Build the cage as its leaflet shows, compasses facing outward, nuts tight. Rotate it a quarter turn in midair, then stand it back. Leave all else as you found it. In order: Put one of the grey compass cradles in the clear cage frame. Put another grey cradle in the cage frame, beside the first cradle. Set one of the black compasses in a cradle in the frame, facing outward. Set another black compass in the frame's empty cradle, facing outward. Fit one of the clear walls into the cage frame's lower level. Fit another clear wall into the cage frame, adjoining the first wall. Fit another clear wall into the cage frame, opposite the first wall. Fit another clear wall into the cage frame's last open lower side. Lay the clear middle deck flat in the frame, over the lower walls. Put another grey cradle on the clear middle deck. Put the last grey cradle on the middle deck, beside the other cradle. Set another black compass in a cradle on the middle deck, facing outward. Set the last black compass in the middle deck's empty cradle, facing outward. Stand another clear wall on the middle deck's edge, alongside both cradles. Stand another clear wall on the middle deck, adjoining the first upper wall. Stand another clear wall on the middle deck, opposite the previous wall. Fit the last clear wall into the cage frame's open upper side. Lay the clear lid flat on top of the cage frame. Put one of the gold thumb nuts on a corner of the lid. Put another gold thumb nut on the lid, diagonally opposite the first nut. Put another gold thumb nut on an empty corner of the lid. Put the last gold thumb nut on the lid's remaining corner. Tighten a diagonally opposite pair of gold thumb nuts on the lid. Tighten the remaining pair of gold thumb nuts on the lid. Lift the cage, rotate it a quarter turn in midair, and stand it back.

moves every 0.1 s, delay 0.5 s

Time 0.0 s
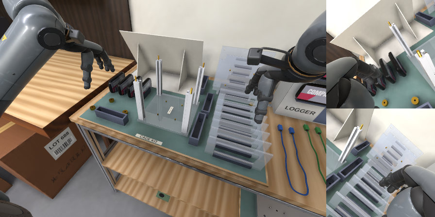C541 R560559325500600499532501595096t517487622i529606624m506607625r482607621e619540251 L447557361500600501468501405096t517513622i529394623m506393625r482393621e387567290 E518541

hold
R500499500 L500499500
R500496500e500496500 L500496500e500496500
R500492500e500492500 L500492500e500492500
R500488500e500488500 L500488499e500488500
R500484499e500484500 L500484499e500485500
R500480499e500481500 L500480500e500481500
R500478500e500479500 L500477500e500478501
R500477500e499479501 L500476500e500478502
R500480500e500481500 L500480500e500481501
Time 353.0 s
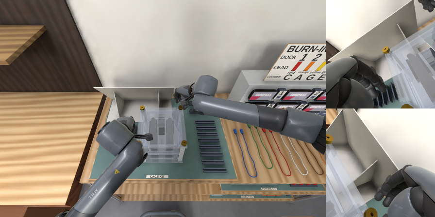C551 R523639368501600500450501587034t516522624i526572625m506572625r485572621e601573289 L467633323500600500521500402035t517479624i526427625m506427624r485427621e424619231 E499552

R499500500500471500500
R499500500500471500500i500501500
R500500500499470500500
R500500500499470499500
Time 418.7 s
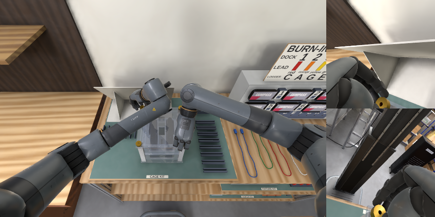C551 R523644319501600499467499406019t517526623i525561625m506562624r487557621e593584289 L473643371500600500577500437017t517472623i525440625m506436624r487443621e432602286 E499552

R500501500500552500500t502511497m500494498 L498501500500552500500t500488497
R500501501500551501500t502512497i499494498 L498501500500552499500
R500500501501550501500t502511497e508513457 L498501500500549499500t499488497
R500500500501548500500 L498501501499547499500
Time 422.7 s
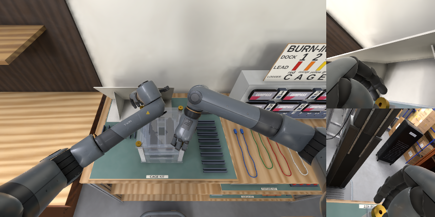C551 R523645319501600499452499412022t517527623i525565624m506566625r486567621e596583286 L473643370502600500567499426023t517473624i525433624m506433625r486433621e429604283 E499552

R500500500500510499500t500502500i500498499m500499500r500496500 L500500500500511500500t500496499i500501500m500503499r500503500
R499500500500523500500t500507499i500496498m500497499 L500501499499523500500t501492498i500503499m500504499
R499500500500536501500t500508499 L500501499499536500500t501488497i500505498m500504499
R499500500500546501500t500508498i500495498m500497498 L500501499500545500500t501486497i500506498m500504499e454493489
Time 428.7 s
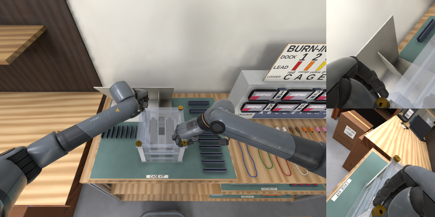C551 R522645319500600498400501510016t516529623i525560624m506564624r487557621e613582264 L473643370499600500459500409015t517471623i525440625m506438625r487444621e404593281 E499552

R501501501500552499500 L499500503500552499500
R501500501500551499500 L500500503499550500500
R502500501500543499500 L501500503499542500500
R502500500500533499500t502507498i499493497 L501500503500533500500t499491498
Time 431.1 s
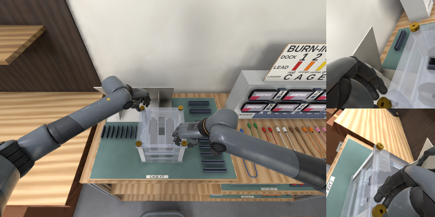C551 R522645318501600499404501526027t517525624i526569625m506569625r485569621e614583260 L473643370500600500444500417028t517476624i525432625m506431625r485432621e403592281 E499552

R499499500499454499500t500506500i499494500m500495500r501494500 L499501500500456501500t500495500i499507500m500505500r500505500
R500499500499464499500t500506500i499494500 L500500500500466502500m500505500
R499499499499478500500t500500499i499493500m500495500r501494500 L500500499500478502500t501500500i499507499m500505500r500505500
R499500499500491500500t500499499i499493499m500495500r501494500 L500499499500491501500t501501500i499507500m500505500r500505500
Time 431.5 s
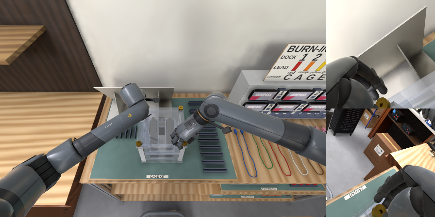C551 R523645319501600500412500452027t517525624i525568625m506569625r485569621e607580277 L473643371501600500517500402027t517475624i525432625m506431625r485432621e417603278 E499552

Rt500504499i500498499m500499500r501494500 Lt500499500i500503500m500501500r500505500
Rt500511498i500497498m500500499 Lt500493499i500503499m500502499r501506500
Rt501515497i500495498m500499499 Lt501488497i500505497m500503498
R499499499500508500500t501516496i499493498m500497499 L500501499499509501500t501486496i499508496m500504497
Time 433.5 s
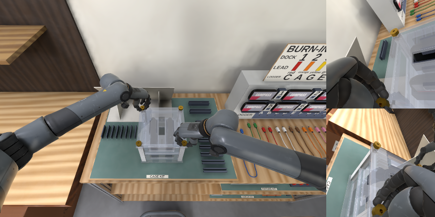C551 R522645319499600498412500547016t516531623i525561625m506565624r487557621e614585256 L473643370499600500413500451014t519471623i524442624m506437624r487445621e402585287 E499552

R501499501500543499500t502512497i499490497m500494498 L502499503500522500500t499497499i500502499m500502499
R501499500500533499500t501509498i499492498m500495499 Lt500501500i500500499m500500499
R501499500500519499500t500504499i500497499m500498499 Lt500501500i500499500m500499500r500498500
R501500500500507499500t500500499i500501500m500501500 L503500502501499500500t500502500i500499500m500498500r500497500
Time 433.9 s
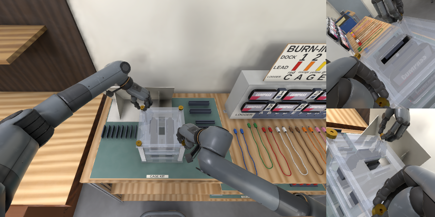C551 R521645319498600499463500593016t517531623i525562625m506565624r487557621e601605240 L473643370500600500403500526014t518470623i525441624m506437625r487445621e417579301 E499552

R502500500t500499500i500501500m500501500r500502500 L503500502501488500500t500502500i500498500m500498500r500497500
R502499500500498499500t500498500i500502500m500502500r500503500 L503500501500474501500t500504500i500497500m500496500r500496500
R501500500500489499500t500498500i500502500m500503500r500503500 L501500501500459500500m500497500
R500500499500477500500t500497500i500503500m500504500r500504500e529488503 L500500501500448500500t500503500e449513468
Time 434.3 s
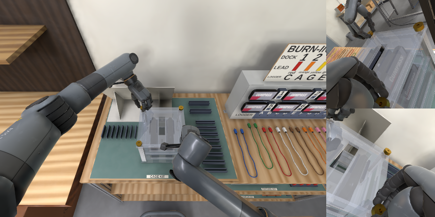C551 R521644320498600501525500597016t517531623i525562625m506565625r487557621e580617235 L473643369501600500418501558017t519471623i525440624m506436625r487445621e429575306 E499552

R500500499500466500500t500497500m500501500 L500499499500446499500t500501500
R500500499500458500500t500498500i500504500r500504500 L502499498501447499500t500499500i500498500r500498500e472526461
R501500499500455500500r499507500 L502499500501448499500e488537461
R501499500500454500500i500501499 L502499501501449499500t499498500i500497500r500497500
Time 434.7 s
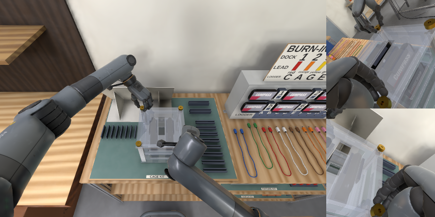C551 R521644319499600501530499595020t517528624i525564625m506566625r486558621e578617235 L473643370500600501409500541023t519474623i525436625m506433625r486441621e422577303 E499552

R501499501500453501500 L502500502501448500500t499499500r499493500
R500499501500451501500 L501500502501445500500t499500500
R501500500499450500500 L501500502501444500500
R502499500499449500500 L501500501501442500500t499500500
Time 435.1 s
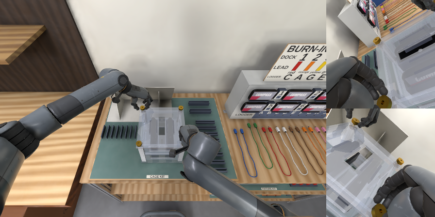C551 R521645319500600500484500599026t517525623i525568625m506569625r486563621e594610238 L473643370499600500406499465027t519476623i525435625m506431625r486439621e405585289 E499552

R502499501499449501500e502467545 L500501501501441501500
R501499501499449501500 L499501501500441501500
R500499500499448501500 L500500501500446501500t500495500i499505500m500505500r500505500
R500498500499448501500 L500500500500458502500t500499500e539495516
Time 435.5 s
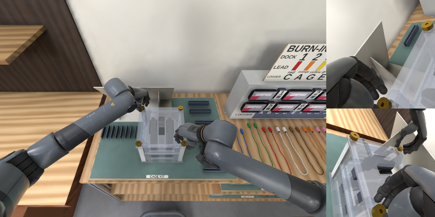C551 R521645319500600500423500564027t517525623i525568624m506568625r485569621e611592250 L473643370500600500459500409027t518475623i525432625m506431625r486432621e407598278 E499552

R499498500499448500500 L500500499500472502500t500501500i499506500m500505500r500505500e520490516
R498499500499448500500 L499500499500486501500i499506500m500505500r500505500
R498499500499452500500t500505500i500496500m500495500r501494500 Li499506500m500501500r500505500
R499499499500461500500 Li499506499r500505500
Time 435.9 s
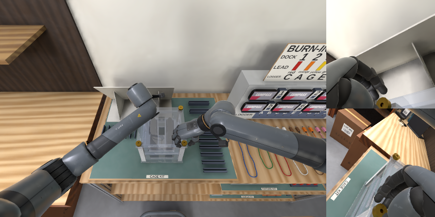C551 R522645318501600499400501494027t517525623i525568624m506568625r485569621e613578269 L472643371502600500544499410027t517475623i525432625m506431625r485431621e427608277 E499552

R500499499500473499500t500505500i500496500m500495500r501494500 Lt500499500i500503499m500501499r501506500
Rt500499500i500496500m500495500r501494500 Lt501495499i500503499m500503499
R500500499500497500500i500496500m500495500r501494500 Lt501491498i500505498m500504499
R500500499500499500500i500496500m500500499r501494499 Lt501491498
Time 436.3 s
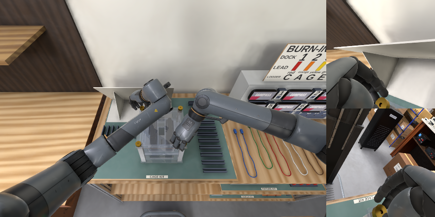C551 R523645318501600499433500426027t517525623i525568624m506568625r485569621e601578285 L472644371500600501578500438021t517475623i525439625m506436625r486437621e437606282 E499552

Ri500495500m500501499r501494499 Lt500491498i499507498m500504499r500501500
R500500500500505500500t500502500i500499500m500499500r500497500 L500500499499506500500t501490498i499508497m500505498
R500499500500516500500t500506499i500499499m500496500r500500501 L500500499499518500500t501489497i499509497
R500500499500529500500t500510498i500496498m500495499r500501500 L500501498500533500500
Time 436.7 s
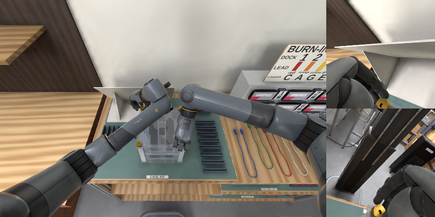C551 R523645319501600499467499406019t517527624i525564624m506563625r486561621e594578291 L472644371500600501578500438018t517474623i525442625m506437624r487444621e438606282 E499552

R499500499500541500500t501512497i499493498m500495498 L500501498500547500500e453498487
R499500499500549500500t502512497m500495498 L500500498500555500500
R499500499500551500500t502513497 L499500498500557500500
R500500500500551501500 L499501498500557500500
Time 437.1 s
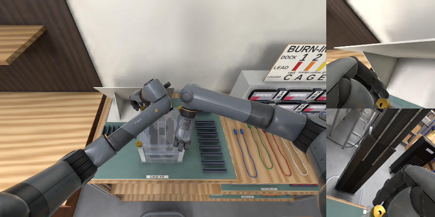C551 R523645319501600499465499406019t517526624i525561625m506563625r487554621e595578291 L472644371500600500576500435016t517472623i524442625m506438625r487446621e437606282 E499552

R500500500501551501500m500494498 L499501499499558499500
R500500500501549500500 L498500499499556499500
R500500500500546501500 L498500500500552499500
R500500500500544501500 L497501501500549499500
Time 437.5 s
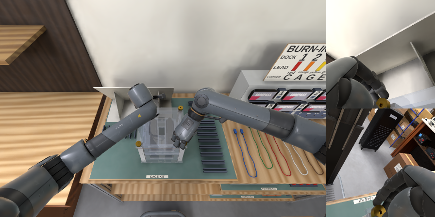C551 R522645319501600498420500440016t516528623i525560625m506562625r487555621e604579281 L473644371499600500522500402015t517472623i524442625m506438624r487446621e420605278 E499552

R500500500500543500500t502511497i499492497m500493497 L497500501500548500500
R500500500501544500500 L497500502500549500500t499489498
R500500500501547500500 L498500502499553500500
R500500500500550500500 L498500502499556500500
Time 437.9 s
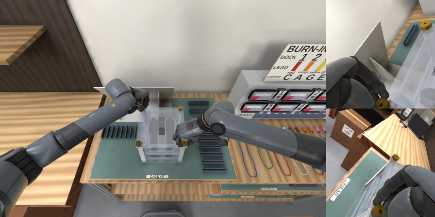C551 R522645319501600499401501511016t517529623i525561625m506562625r487555621e614578266 L473643370499600500441500419015t517472623i524442625m506438624r487446621e404593281 E499552

R501500501500551499500 L498500503500550499500
R501500500500551499500 L499500503500539499500t499490497i499508497m500503499
R501500500500545499500 L500500503500524500500t499496499i500504499m500502500
R501500500500535499500t501509497i499492497 L500500503500510501500t500501500i500501500m500501500
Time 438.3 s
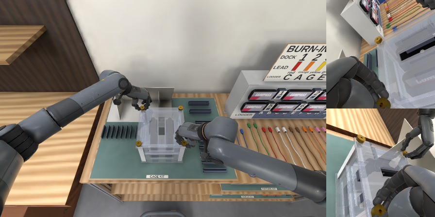C551 R521645319499600499428500569016t517529623i525561625m506562625r487555621e611591251 L473643370499600501402500480015t518472623i524442625m506439624r487446621e406583292 E499552

R501500499500521499500t500504499i500496499m500497499 Lt500502500i500499500m500499500r500499500
R501500499500509499500t499500500i500501500m500501500 L501500502500499501500t500502500m500499499r500498500
Rt500499500i500501500r500501500 L501500501500490501500t500503500i500499499m500498499r500497500
Rt500499500i500502500m500502500r500502500 L501500501501477500500t500504500i500498499m500496499r500495500
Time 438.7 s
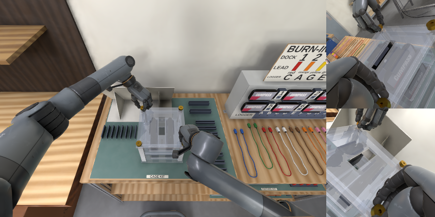C551 R521645320498600500495500600016t517530623i525562625m506562625r487555621e592611238 L473643370501600501413501549015t518472623i525441625m506438624r487446621e425577304 E499552

R501500499499491500500t500498500i500502500m500502500r500503500e512495503 L500500501501462500500t499504500i501492499m500495500r499491500
R499499499499479500500t500497500i500503500m500504500r500505500 L500499500500451500500t499501500i501491499r499491500
R500499499500469500500t500496500i500505500m500505500r499509500 L500499500500446499500t499498500i501494500r499491500e454511467
R500500499500461500500t500499500i500504500r499510500 L501499499501448499500i500499500e465515466
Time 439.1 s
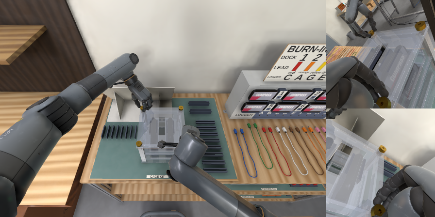C551 R521644320499600501529499596018t517529623i525562625m506563625r487555621e581616237 L473643370501600500417501556019t518474623i525439625m506437625r487445621e429575306 E499552

R501500499500457500500i500502500m500501499r499508500 L502499499501451499500e480523467
R501500500500457501500 L503499501501452499500i500502500
R501499500500457501500 L502500502501451499500
R500500500500454501500 L502501501501448500500
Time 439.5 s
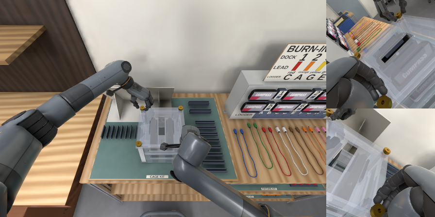C551 R521644319499600500515500599023t517526624i525565625m506566625r486558621e586614237 L473643370499600500400499507029t518477623i525432624m506432624r486436621e413581296 E499552

R500500500500451501500 L500500501501445500500
R501499500500449500500 L500500502501442500500
R502499501499449500500 L500500502501442501500
R502500502499450500500e492478543 L500500502500442501500
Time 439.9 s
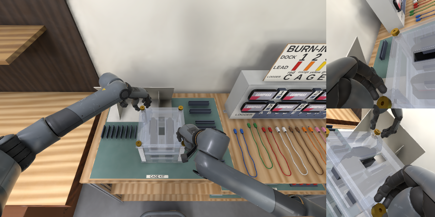C551 R521645319500600499455500589027t517525624i526569625m506568624r485569621e604602243 L472643370500600500422500437027t517475623i526431624m506432624r485431621e402589284 E499552

R500499501499449501500 L500500501500443501500t500498500i500501500m500502500r500503500
R499499499499448501500 L500500500500453502500t500496500i500503500m500504500r500505500
R499498499499448500500 L500500499500465502500t500501500i500504500r500505500
R499499499499448499500 L499500499500480501500t500502500m500504500r500505500
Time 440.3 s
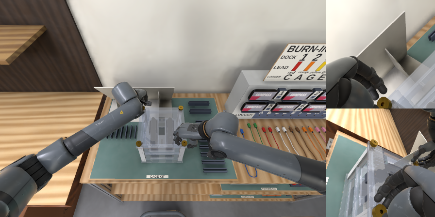C551 R522645318501600500407501537027t517525624i526569625m506568624r485569621e615581260 L473643371501600500493500400027t517475623i525432624m506432624r485431621e413602277 E499552

R498499499499450499500t499503500i500496500m500498500r500498500 Li500504500m500504500r500505500
R498499500499458499500t499506500i499494500m500495500r500495500 Lm500499500r500505500
R499499500499468499500t500505500i499494500 Li500504500m500498500r500505500
R500500499499482500500t500499500i499493500m500495500r500495500 Li500504500r500505500
